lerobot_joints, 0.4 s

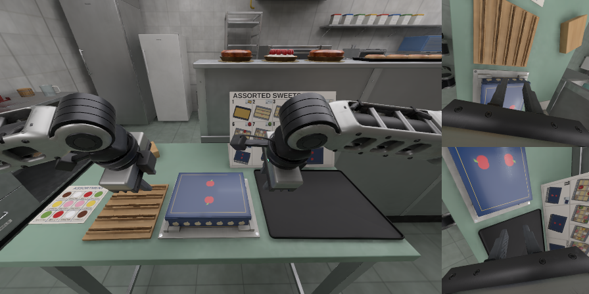R joints 94 47 -82 131 74 -96 -3, 402 -152 996, 43 -4 -90, 90 -9 43, 31. L joints 91 46 -79 125 73 -92 -18, 428 140 996, 42 -4 -90, 90 -9 43, 32. Torso joints 376. Base. Camera 129 -9 1270, 84 -9 -54, -10 -99 0
{"right_j1.pos": 93.9, "right_j2.pos": 46.9, "right_j3.pos": -81.6, "right_j4.pos": 130.8, "right_j5.pos": 74.0, "right_j6.pos": -96.1, "right_j7.pos": -2.6, "right_grip.pos": 29, "left_j1.pos": 90.9, "left_j2.pos": 46.5, "left_j3.pos": -79.0, "left_j4.pos": 125.5, "left_j5.pos": 73.2, "left_j6.pos": -91.7, "left_j7.pos": -18.4, "left_grip.pos": 29, "t1.pos": 375.9, "forward.pos": 0.0, "left.pos": 0.0, "turn_left.pos": 0.0}

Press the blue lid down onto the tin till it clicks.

{"right_j1.pos": 87.7, "right_j2.pos": 41.9, "right_j3.pos": -84.8, "right_j4.pos": 116.9, "right_j5.pos": 75.8, "right_j6.pos": -91.4, "right_j7.pos": -10.5, "right_grip.pos": 29, "left_j1.pos": 87.3, "left_j2.pos": 38.8, "left_j3.pos": -83.7, "left_j4.pos": 110.5, "left_j5.pos": 76.5, "left_j6.pos": -89.0, "left_j7.pos": -24.1, "left_grip.pos": 29, "t1.pos": 374.4, "forward.pos": 0.1, "left.pos": 0.0, "turn_left.pos": 0.0}
